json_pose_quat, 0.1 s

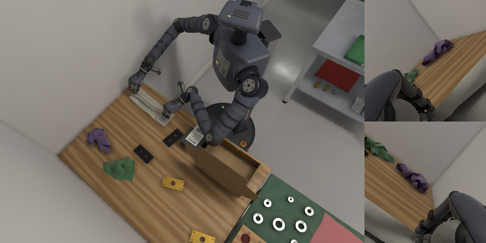R 600 -230 60, 41 24 -88, 76 44 48, 0, tips 15 40 125, 22 50 126, 5 50 126, -12 47 122, -28 49 109. L 477 -1 60, 46 5 -89, -88 -10 -46, 0, tips 15 -40 125, 21 -51 126, 3 -48 125, -13 -47 122, -28 -49 109. Base. Camera 586 725 1386, -13 -43 -89, -93 37 -5
{"right": {"position": [0.600, -0.230, 0.060], "rotation": [0.123, 0.486, 0.839, 0.212], "gripper": 0.000, "thumb": [0.015, 0.040, 0.125], "index": [0.022, 0.050, 0.126], "middle": [0.005, 0.050, 0.126], "ring": [-0.012, 0.047, 0.122], "little": [-0.028, 0.049, 0.109]}, "left": {"position": [0.477, -0.001, 0.060], "rotation": [0.176, -0.724, 0.647, -0.160], "gripper": 0.000, "thumb": [0.015, -0.040, 0.125], "index": [0.021, -0.051, 0.126], "middle": [0.003, -0.048, 0.125], "ring": [-0.013, -0.047, 0.122], "little": [-0.028, -0.049, 0.109]}, "base": [0.000, 0.000, 0.000]}

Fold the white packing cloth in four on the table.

{"right": {"position": [0.593, -0.234, 0.049], "rotation": [0.143, 0.481, 0.829, 0.248], "thumb": [0.018, 0.071, 0.110], "index": [0.020, 0.033, 0.118], "middle": [0.005, 0.042, 0.121], "ring": [-0.012, 0.048, 0.122], "little": [-0.028, 0.050, 0.109]}, "left": {"position": [0.471, -0.005, 0.048], "rotation": [0.196, -0.707, 0.654, -0.184], "thumb": [0.018, -0.070, 0.110], "index": [0.019, -0.032, 0.118], "middle": [0.005, -0.041, 0.121], "ring": [-0.012, -0.048, 0.122], "little": [-0.028, -0.050, 0.109]}}
